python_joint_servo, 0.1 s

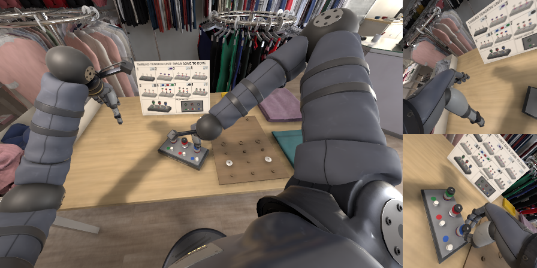R joints -56 141 39 136 50 -66 120, 445 -191 90, 0 0 -100, 97 -25 0, 18, tips 15 30 124, 24 64 125, 5 62 125, -10 43 56, -22 42 51. L joints 67 6 -38 92 24 -111 41, 609 47 238, 0 0 -100, -100 0 0, 96, tips 15 12 123, 21 -106 124, 4 -106 125, -13 -107 122, -28 -104 102. Torso joints 655. Base. Camera 120 -38 545, 59 -32 -74, -47 -88 0
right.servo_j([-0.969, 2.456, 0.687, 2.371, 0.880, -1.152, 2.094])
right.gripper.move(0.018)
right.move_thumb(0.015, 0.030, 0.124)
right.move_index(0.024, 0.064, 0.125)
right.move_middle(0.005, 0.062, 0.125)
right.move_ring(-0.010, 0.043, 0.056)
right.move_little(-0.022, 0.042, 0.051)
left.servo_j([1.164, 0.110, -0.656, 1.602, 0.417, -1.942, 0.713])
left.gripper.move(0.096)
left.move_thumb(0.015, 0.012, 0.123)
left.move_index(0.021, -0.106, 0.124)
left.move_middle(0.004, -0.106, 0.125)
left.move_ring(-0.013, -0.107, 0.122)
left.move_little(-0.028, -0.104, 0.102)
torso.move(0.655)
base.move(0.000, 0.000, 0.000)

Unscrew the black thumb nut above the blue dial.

right.servo_j([-0.964, 2.443, 0.677, 2.372, 0.862, -1.127, 2.063])
right.gripper.move(0.002)
right.move_thumb(0.016, 0.042, 0.120)
right.move_index(0.023, 0.058, 0.123)
right.move_middle(0.006, 0.060, 0.123)
right.move_ring(-0.010, 0.043, 0.055)
right.move_little(-0.021, 0.041, 0.052)
left.servo_j([1.163, 0.110, -0.656, 1.602, 0.417, -1.941, 0.713])
